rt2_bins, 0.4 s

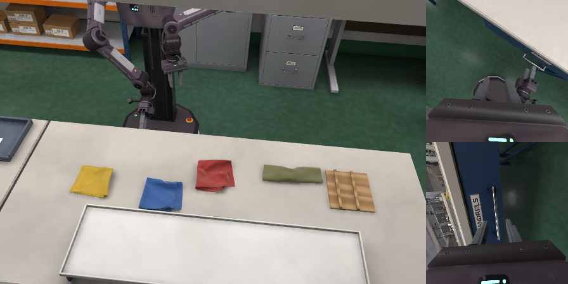R 508 34 726, 87 0 -50, -50 0 -87, 39. L 425 199 962, 12 6 -99, 44 -90 0, 34. Base. Camera 1907 477 2130, -69 -4 -72, -9 100 3

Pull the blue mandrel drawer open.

0 130 127 127 128 128 128 158 128 128 128 128 128 128 176 128 128 128
